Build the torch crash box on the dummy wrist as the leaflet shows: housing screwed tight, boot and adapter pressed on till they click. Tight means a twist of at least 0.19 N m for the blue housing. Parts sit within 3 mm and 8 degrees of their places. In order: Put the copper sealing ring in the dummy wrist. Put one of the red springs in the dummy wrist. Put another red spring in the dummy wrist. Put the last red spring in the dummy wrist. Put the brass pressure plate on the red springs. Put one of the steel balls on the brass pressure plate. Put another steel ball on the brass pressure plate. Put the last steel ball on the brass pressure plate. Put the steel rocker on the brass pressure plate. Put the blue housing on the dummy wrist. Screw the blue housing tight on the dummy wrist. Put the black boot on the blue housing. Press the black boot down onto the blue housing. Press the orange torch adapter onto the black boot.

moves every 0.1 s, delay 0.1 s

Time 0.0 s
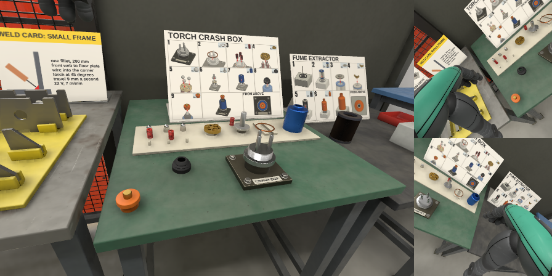C528 R587485302500600500487500599096t515488623i521606624m504606625r487607622l472604602e618508243 L473500289500600500513500401096t515512623i521394624m504394625r487393622l472396602e409502246 E492505

hold
B501497505
B505491516
B511482532
B517473546
R502502503 L502501503 B521467558
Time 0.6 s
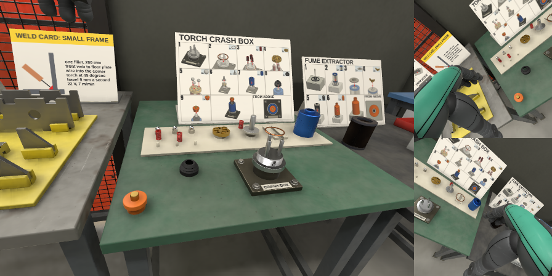C528 R587485302500600500487500599096t515488623i521606624m504606625r487607622l472604602e618509241 L473500289500600500513500401096t515512623i521394624m504394625r487393622l472396602e409502248 E492505

B524463566
B525461571
B525461571
B524463566
B521467558
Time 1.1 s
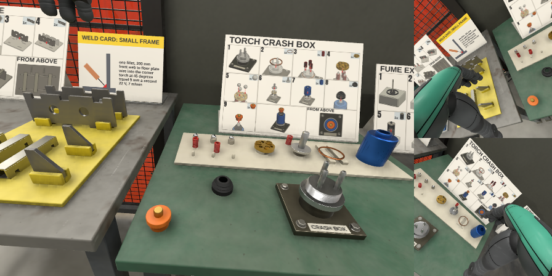C528 R587486302500600500487500599096t515488623i521606624m504606625r487607622l472604602e617508239 L473500289500600500513500401096t515512623i521394624m504394625r487393622l472396602e409502247 E492505

B516474547
B511482532
B505491515
hold
hold
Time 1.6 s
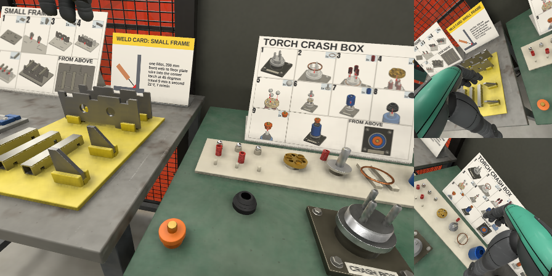C529 R587486302500600500487500599096t515488623i521606624m504606625r487607622l472604602e618508243 L473500289500600500513500401096t515512623i521394624m504394625r487393622l472396602e409501246 E492505

hold
hold
E499500
E486504
E458512
